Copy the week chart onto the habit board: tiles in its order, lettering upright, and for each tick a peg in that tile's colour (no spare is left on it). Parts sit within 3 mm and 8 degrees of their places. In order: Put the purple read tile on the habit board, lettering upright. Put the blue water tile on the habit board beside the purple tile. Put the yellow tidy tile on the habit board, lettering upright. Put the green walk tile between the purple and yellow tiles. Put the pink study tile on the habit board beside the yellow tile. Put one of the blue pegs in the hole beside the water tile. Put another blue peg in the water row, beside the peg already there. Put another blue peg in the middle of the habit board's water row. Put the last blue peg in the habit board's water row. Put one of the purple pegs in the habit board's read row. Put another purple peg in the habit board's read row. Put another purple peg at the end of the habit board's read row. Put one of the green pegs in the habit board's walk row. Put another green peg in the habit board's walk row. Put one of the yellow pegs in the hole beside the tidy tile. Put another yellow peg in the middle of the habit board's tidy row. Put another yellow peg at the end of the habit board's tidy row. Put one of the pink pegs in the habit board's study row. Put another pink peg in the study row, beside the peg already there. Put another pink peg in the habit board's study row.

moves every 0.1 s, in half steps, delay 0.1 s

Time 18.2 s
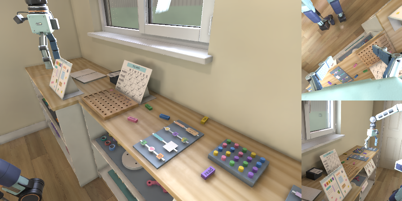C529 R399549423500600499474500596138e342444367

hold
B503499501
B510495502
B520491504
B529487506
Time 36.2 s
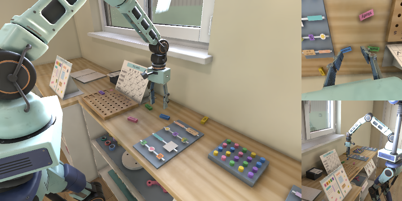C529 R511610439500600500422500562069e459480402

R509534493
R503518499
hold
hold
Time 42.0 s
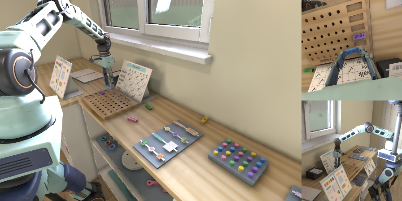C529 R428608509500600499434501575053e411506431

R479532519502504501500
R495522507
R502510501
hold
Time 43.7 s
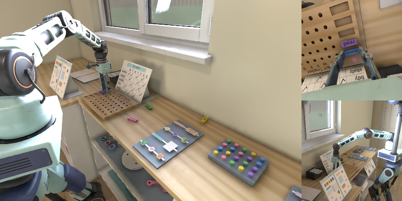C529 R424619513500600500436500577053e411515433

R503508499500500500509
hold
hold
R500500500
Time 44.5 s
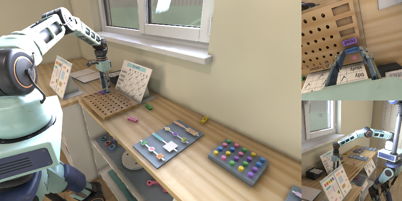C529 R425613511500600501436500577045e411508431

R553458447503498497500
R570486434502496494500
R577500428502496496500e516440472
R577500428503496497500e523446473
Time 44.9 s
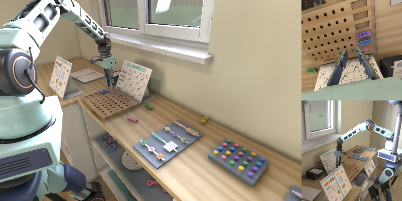C529 R439607498503600503434499575035e414491425

R577500428504498495500
R575500428502498494500
R575498428502496496500
R577498427502496496500
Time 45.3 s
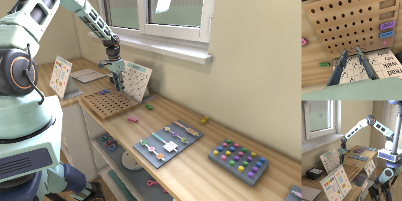C529 R456607482505600507432498574035e421480418

R579500427504498495500
R577500428504498495500
R577500428502498496500
R577500428502498496500
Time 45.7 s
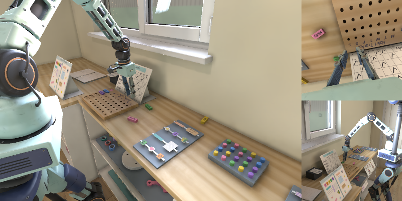C529 R473607466508599510431498572035e432473411

R577500427502496494500
R576500426504496495500
R577498428503498497500
R577500428503498497500
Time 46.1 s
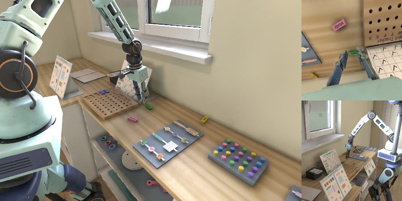C529 R490607449511599513429498570035e444469401

R577500428502498494500
R577500427502498494500
R577498428503496497500
R577498427503498497500
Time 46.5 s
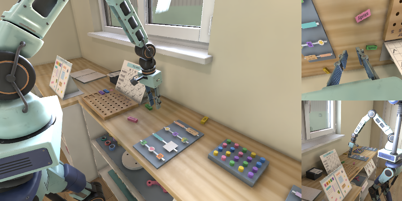C529 R507607434513598516427498569035e456467390

R577500427504498495500
R577500428504496495500
R583500433504496495500e547510446
R587498444504498495500e544516454
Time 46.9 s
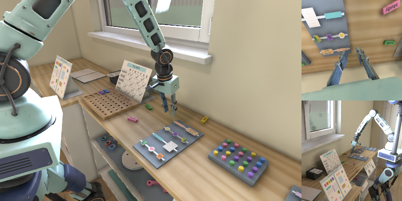C529 R524607418516597520426498567035e468468377

R594500460504498495500
R600500476505496493500
R602500500505496493500
R599498523505498493500
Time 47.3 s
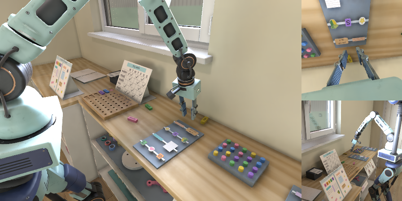C529 R546607412519595524424499565035e478476370

R593500542505498493500
R583506551505498493500
R556526542504498495500
R533542525502498494500
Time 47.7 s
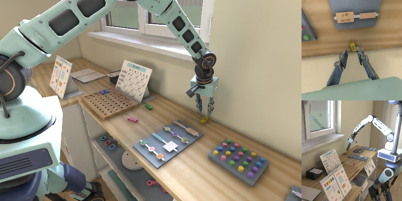C529 R563609422521594527422499563035e486488374

R512538512
R502522505
R497510501
hold
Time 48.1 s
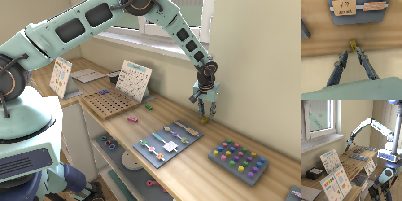C529 R565615423522594527422500563035e488493375

R500500500
hold
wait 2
R503506514502500501500
R503512528
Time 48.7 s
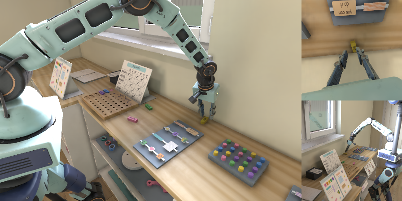C529 R565615423523593527422500563035e488494375

R502518527
R500516515
R500516504
R500518500
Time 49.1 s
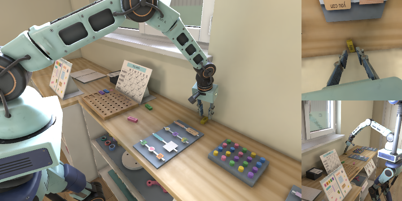C529 R565619428522593528422500563035e489498378

R500518500
R502516501
R500510500
hold
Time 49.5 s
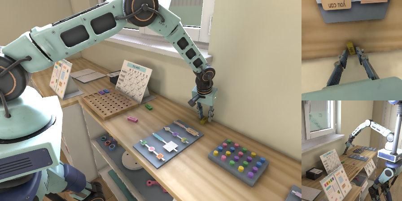C529 R565622428522593528422500563035e490500378

hold
hold
R500500500500500500475
hold
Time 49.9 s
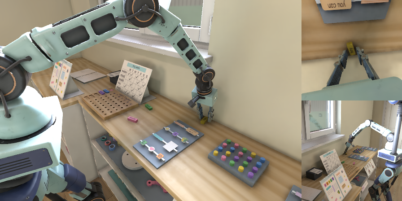C529 R565622428522593528422500563034e490500378

hold
hold
hold
hold
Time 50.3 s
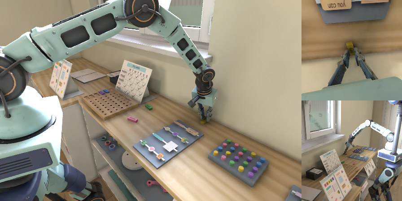C529 R565622428522593528422500563019e490500378

R500494500
R500484500
R500470500
R500460500
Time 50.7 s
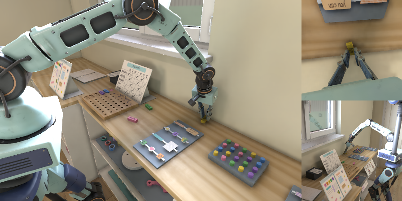C529 R565619428523593528422500563019e489497377

R500458500
R500466500
R500478500
R500490500
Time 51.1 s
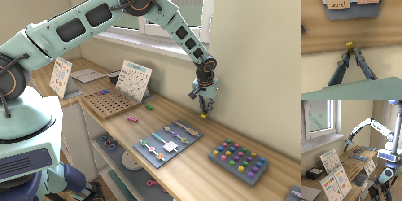C529 R565612428522593528422500563019e487493377

hold
hold
R486494492498496499500
R466486483498492499500
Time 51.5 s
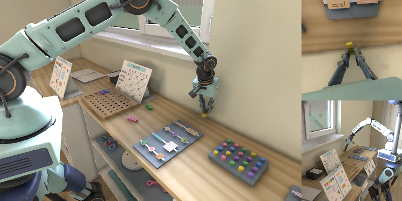C529 R564611427522593528421500562019e486491376

R438480486497484501500
R415480496495478502500
R403488517495476502500
R399496537494476504500
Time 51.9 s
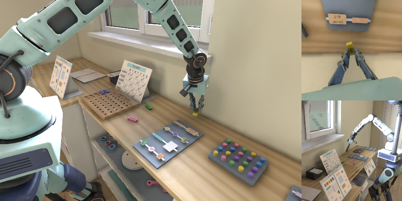C529 R547607427518594529413502550019e481480373

R401502547494476504500
R400502550497476503500
R399500548497476501500
R401500547497476501500
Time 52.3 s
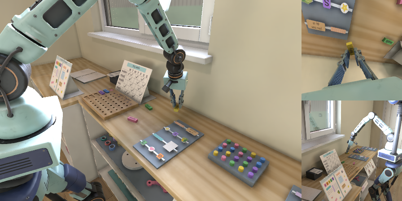C529 R525607437512595528406502533019e473474379

R401500549497476503500
R401500549497478503500
R401500547499478502500e464488532
R403500548499476502500
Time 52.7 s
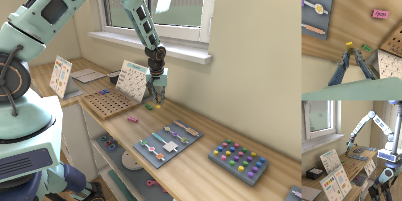C529 R503607448506596528401501516019e465471385

R401500549499476502500
R401500547498476504500
R400500546499476502500
R401500549501476503500
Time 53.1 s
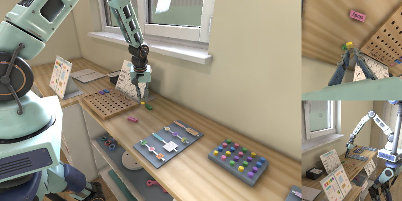C529 R481607459500596528400500498019e458470392

R401500549501478503500
R401500547501478503500
R401500547502476501500
R399500548502476501500
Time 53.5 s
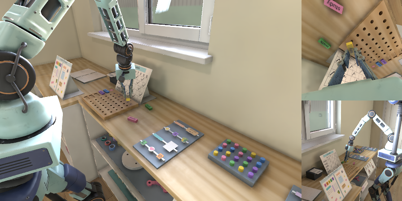C529 R460607469494596528402499480019e450470398

R401500549501478503500
R403500548503478503500
R401500547504476502500
R401500549504476502500
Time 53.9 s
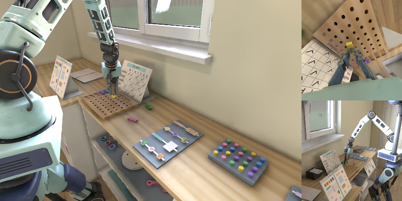C529 R438607480488595528407499463019e443472405

R399500548504476502500
R401500547506476502500
R401498547506478502500
R407502545506478502500
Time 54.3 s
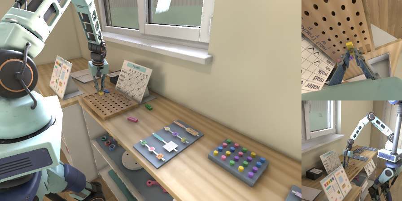C529 R416607491481594527415499447019e435476412

R426514536506480502500
R451526522506484502500
R476526511504490502500
R494520504
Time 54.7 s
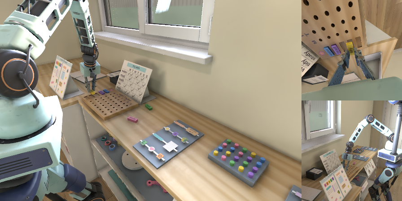C529 R404612496477593528422500437019e432483417

R500510500
hold
hold
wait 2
R499512502
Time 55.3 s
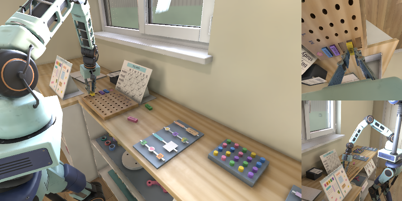C529 R404613496477593528422500437019e432483418

R497522501500498500500
R497522501
R501514503
R500512500
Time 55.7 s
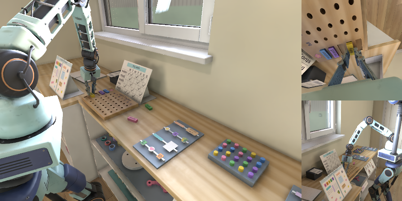C529 R404617497477593528423500436019e433487420

R500514500
hold
hold
R502504501501500498514
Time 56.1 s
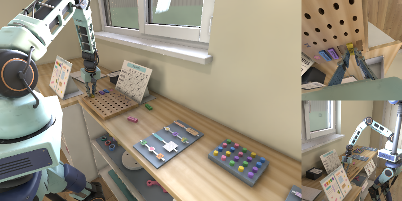C529 R404618497477593528423500436019e433487420

R502504501500500500509
hold
hold
R498498499
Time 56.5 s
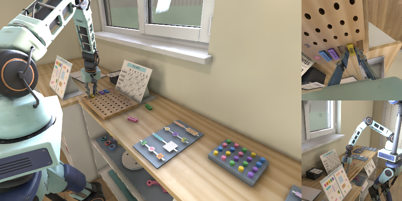C529 R404619497477593527423500436028e433488420

R500484500
R503464499500502500534
R511448494498506499500
R523446486496512500500
